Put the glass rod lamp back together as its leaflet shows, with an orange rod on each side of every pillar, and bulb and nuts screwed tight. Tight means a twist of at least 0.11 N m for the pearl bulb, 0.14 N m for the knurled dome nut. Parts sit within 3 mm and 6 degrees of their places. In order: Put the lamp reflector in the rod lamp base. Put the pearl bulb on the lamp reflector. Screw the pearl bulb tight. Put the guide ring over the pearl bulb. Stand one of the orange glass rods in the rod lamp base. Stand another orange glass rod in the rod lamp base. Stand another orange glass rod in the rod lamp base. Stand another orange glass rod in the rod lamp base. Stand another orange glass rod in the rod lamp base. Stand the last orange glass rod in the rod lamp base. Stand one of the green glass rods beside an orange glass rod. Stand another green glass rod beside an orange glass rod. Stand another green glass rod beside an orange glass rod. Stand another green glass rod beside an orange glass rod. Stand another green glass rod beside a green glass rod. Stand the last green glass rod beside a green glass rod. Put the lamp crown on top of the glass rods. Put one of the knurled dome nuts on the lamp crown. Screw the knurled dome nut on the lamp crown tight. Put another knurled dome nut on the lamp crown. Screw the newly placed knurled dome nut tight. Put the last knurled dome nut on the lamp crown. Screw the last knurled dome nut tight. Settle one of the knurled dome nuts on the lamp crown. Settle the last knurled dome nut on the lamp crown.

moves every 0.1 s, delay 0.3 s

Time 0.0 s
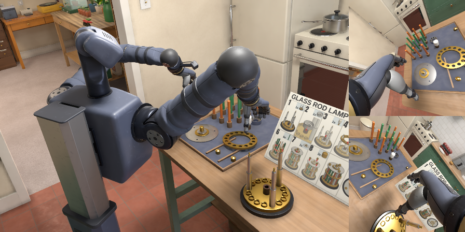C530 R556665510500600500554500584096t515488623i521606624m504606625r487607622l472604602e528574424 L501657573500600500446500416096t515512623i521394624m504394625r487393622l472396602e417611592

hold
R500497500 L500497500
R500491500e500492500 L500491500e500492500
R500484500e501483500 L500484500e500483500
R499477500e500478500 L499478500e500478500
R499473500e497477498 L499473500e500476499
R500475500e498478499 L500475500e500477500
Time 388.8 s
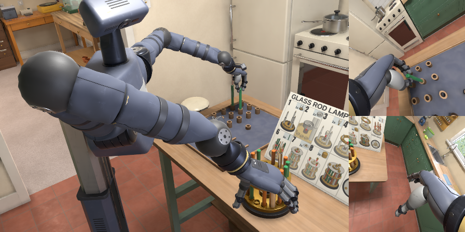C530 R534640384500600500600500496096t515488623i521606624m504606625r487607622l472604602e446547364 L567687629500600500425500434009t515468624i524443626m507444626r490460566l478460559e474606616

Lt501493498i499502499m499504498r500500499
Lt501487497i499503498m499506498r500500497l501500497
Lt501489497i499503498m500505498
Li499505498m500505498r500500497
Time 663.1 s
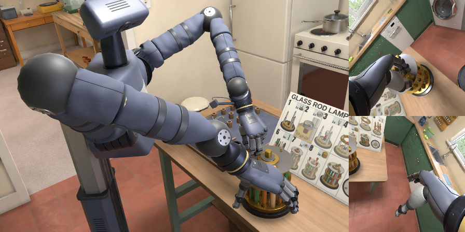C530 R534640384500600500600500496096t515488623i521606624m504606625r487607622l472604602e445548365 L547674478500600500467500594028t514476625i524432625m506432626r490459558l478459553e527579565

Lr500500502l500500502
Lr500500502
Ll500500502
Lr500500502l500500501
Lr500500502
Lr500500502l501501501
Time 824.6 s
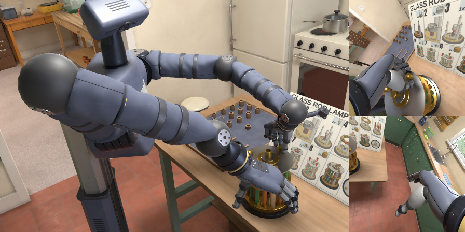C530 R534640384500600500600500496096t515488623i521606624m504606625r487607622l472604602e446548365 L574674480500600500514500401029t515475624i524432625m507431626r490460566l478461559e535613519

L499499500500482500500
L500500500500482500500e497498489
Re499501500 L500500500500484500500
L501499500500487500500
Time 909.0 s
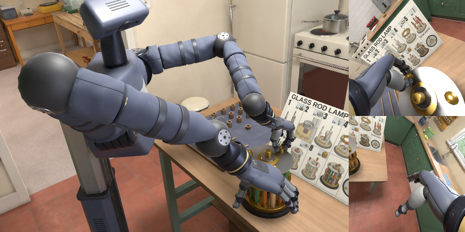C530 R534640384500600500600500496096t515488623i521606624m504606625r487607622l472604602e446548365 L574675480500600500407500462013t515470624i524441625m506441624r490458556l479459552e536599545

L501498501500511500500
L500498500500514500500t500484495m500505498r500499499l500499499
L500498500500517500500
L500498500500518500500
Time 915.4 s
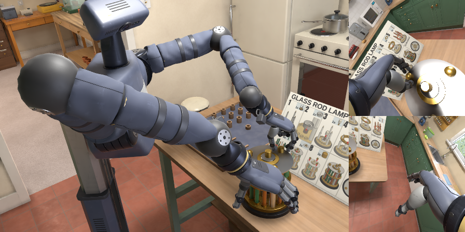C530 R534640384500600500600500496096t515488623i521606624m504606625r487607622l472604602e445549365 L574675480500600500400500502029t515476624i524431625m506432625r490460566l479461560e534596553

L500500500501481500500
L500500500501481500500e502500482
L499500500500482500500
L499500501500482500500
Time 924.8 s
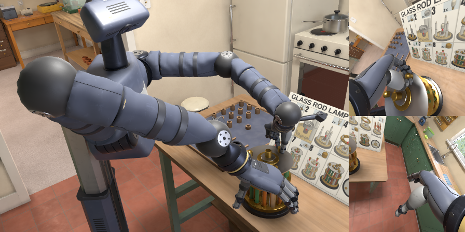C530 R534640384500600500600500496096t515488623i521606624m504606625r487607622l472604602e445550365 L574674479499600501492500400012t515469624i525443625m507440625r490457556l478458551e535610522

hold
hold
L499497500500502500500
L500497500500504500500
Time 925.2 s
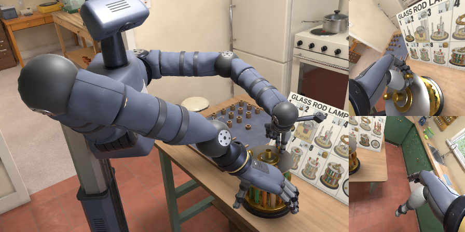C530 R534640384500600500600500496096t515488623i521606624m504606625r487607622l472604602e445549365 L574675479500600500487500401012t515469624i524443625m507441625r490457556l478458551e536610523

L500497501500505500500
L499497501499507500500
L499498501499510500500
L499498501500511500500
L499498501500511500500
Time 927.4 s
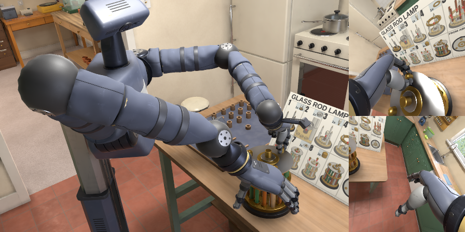C530 R534641384500600500600500496096t515488623i521606624m504606625r487607622l472604602e445549365 L574675480500600501441500419012t516469624i524443625m507441625r490457556l478458551e537605533

L499497501499504500500
L499497501500502500500
hold
hold
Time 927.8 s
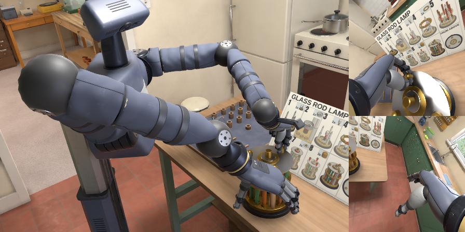C530 R534641384500600500600500496096t515488623i521606624m504606625r487607622l472604602e445549365 L574675479500600500432500426012t516469624i524442625m507441625r490457556l478458551e537604535

hold
L500498502500502500500
L499498502500504500500
L499498502499506500500
L499498502499508501500t499476490
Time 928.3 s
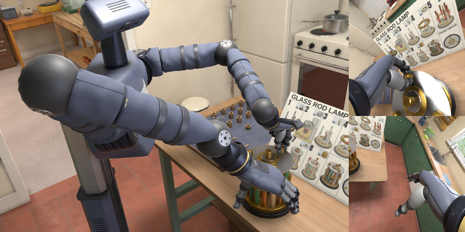C530 R535641384500600500600500496096t515488623i521606624m504606625r487607622l472604602e445549365 L574675479500600500431500428012t516469624i524442625m506441625r490457556l478458551e537604536

L499498501500510501500
L499498501500511500500
L499498501500510500500
L499498501500509500500
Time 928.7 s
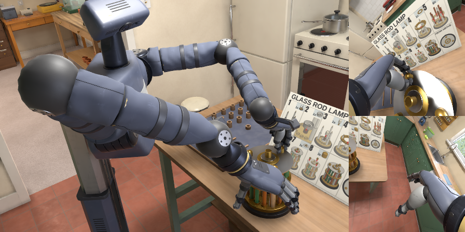C530 R535641384500600500600500496096t515488623i521606624m504606625r487607622l472604602e445549365 L574675479500600500424500436012t516469624i524442625m506441625r490457556l478458551e537603538

L499498502499507500500
L499497502499504500500
L499497501500502501500
hold
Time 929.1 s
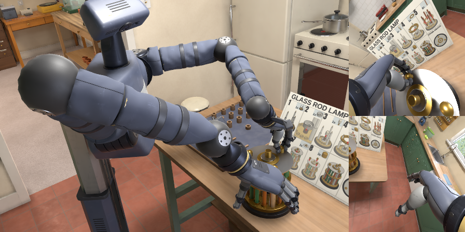C530 R534641384500600500600500496096t515488623i521606624m504606625r487607622l472604602e445549365 L574675479500600500415501447012t515469624i524442625m506441625r490457556l478458551e536602542

hold
L499497502500502500500
L499498502500504500500
L499498502500506500500
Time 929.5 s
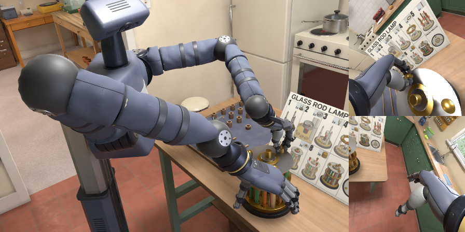C530 R534641384500600500600500496096t515488623i521606624m504606625r487607622l472604602e445549365 L574675479500600500414500449012t515469624i524442626m506441625r490457556l478458551e536601542

L500498502499507500500
L500498501499509500500t498476491m499511495
L499498501500510500500
L499498502500510501500
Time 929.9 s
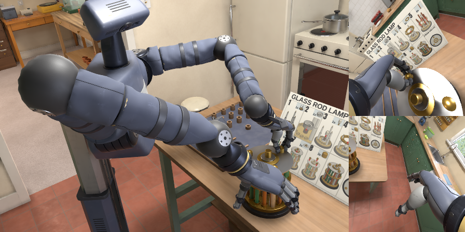C530 R534641384500600500600500496096t515488623i521606624m504606625r487607622l472604602e445549365 L574675479500600501410500455012t515469624i524442625m506441625r490457556l478458551e536601544

L499498502500508501500
L499497502500506500500
L500497502500504500500
hold
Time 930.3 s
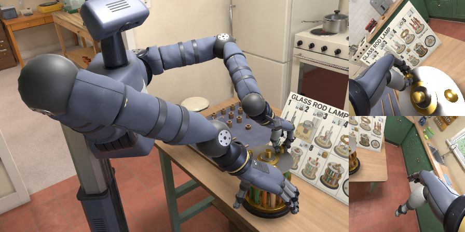C530 R534641384500600500600500496096t515488623i521606624m504606625r487607622l472604602e445549365 L574675479500600500406500467012t515469624i524442625m505441625r490457556l478458551e536600546

L500497502500501500500
hold
hold
L500498502499502500500
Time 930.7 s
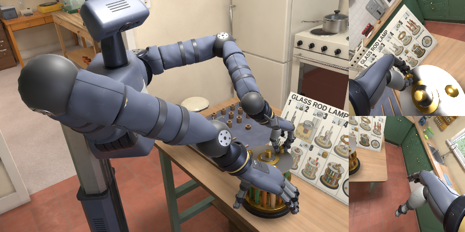C530 R534641384500600500600500496096t515488623i521606624m504606625r487607622l472604602e445549365 L574675479500600501404500473012t515469624i524442626m505441625r490457556l478458551e536600548

L500498502499504500500
L500498502500506501500
L500498502500507501500
L500498502500509500500
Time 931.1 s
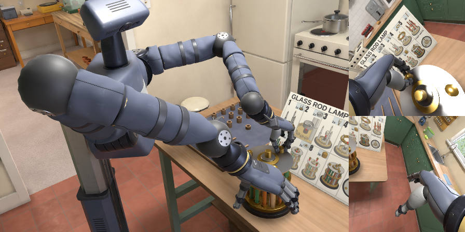C530 R534641384500600500600500496096t515488623i521606624m504606625r487607622l472604602e445549365 L574675479501600500403501476012t515469624i524442625m505441625r490457556l478458551e535600549

L500498501500510500500t497476490m500510495
L500498501500510500500
L500498501500509500500
L500498501500506500500
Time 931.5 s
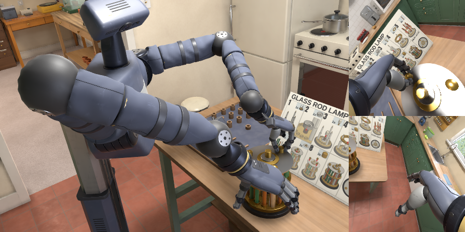C530 R534641384500600500600500496096t515488623i521606624m504606625r487607622l472604602e445549365 L574675479500600500401500487012t515469624i524442625m505441625r490457556l478458551e535599552

L500498501500504501500
hold
hold
hold
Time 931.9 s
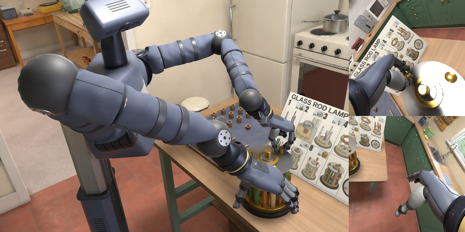C530 R534641384500600500600500496096t515488623i521606624m504606625r487607622l472604602e445549365 L574675479500600500400500498012t515468624i524442626m505441625r490457556l478458551e534599554

L500498502500502500500
L500498502500504500500
L500498502500506500500
L500497502499508500500
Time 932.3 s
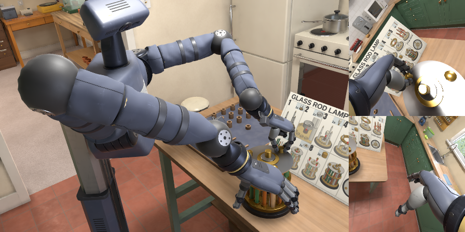C530 R534641384500600500600500496096t515488623i521606624m504606625r487607622l472604602e445549365 L574675479500600500400500500012t515468624i524442626m505441625r490457556l478458551e534599554

L501497502500510500500
L501498502500511500500
L501497501500510500500
L501497501500508501500
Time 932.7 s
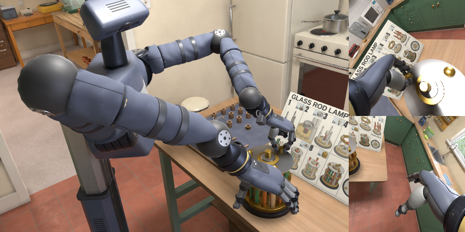C530 R534641384500600500600500496096t515488623i521606624m504606625r487607622l472604602e445549365 L574675479500600500401500511012t515468624i524442626m505441625r490457556l478458551e534599557

L501497501500506501500
L501497501500504500500
hold
hold
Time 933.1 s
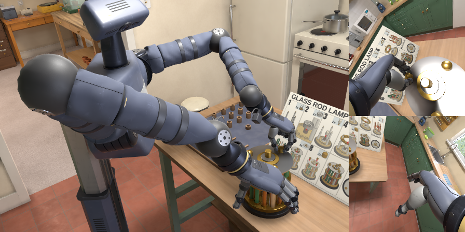C530 R534640384500600500600500496096t515488623i521606624m504606625r487607622l472604602e445549365 L574675479500600500403500523012t515469624i524442626m505441625r490457556l478458551e533598559

Lt496476491m500509496
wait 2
L501497501500502500500
L501498502500505500500
L501498502499507500500
L501498502499508500500
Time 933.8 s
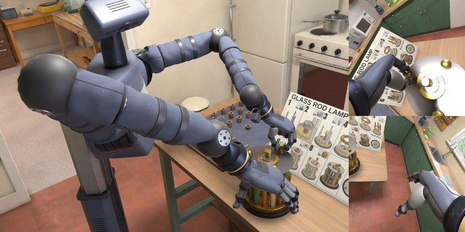C530 R534640384500600500600500496096t515488623i521606624m504606625r487607622l472604602e445549365 L574675479500600500403500526012t514468624i524442626m505441625r490457556l478458551e533598560

L501498502500509500500
L501498501501510500500
L501498501500510500500
L501498502500509500500
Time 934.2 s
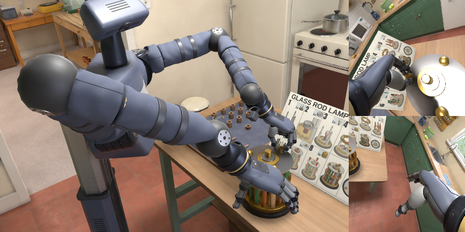C530 R534640384500600500600500496096t515488623i521606624m504606625r487607622l472604602e445549365 L574675479500600500407500536012t515468624i524442626m505441625r490457556l478458551e532598562

L501498501500507501500
L501498501500504501500
L501498501500502500500
hold
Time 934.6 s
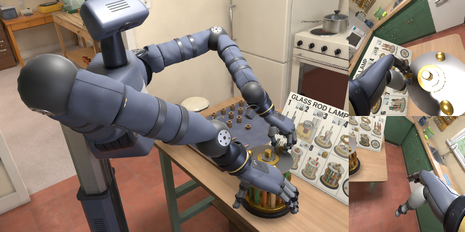C530 R534640384500600500600500496096t515488623i521606624m504606625r487607622l472604602e445549365 L574675479500600500412500548012t515468624i524442626m505441625r490457556l478458551e531598564

hold
L501498501500503500500
L501498501500505500500t495477490i498511495m501509496
L501498501500506500500
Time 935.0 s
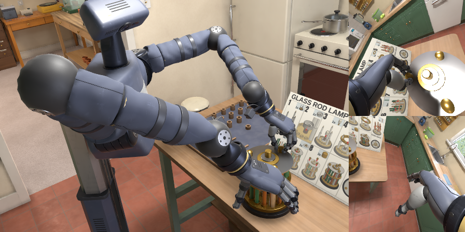C530 R534640384500600500600500496096t515488623i521606624m504606625r487607622l472604602e445549365 L574675479500600500413500549012t515468624i524442626m505441625r490457556l478458551e531598564

L501498501500507500500
L501498501500507500500e499494502
L501498501500505500500
hold
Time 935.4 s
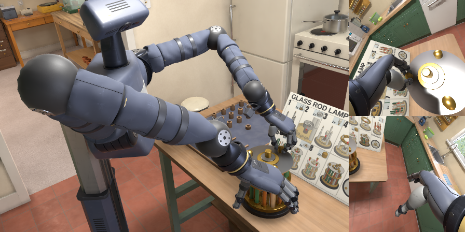C530 R534640384500600500600500496096t515488623i521606624m504606625r487607622l472604602e445549365 L574675479500600500417500556012t515468624i524442625m505441625r490457556l478458551e531597565

hold
hold
L500498501500503501500
L500497501500505501500
L501498500500507500500
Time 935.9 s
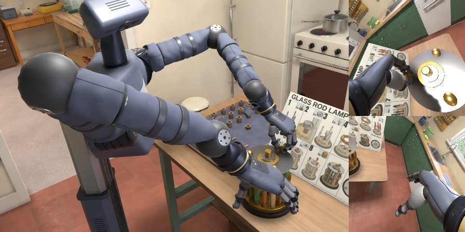C530 R534641384500600500600500496096t515488623i521606624m504606625r487607622l472604602e446548365 L574675479501600500419500559012t515468624i524442625m506441625r490457556l478458551e531596565

L501498500499507500500
L501497501499506500500
L501498501500505500500
hold
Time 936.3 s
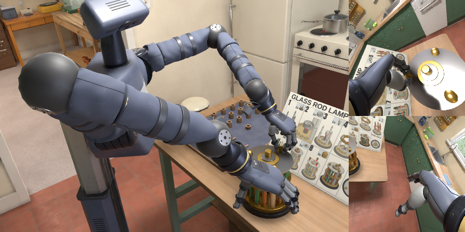C530 R534640384500600500600500496096t515488623i521606624m504606625r487607622l472604602e446548365 L574675479500600500424500565012t515468624i524442625m506441625r490457556l478458551e531596566

hold
Lt493477491i498511496
hold
hold
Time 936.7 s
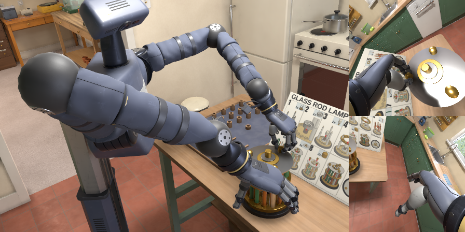C530 R534640384500600500600500496096t515488623i521606624m504606625r487607622l472604602e446548365 L574675480500600500427500568012t515468624i524441625m506441625r490457556l478458551e530596566

L501498500500503500500
L500498500500505500500
L500498500500507500500
L500498500500508500500
L500497500500507500500
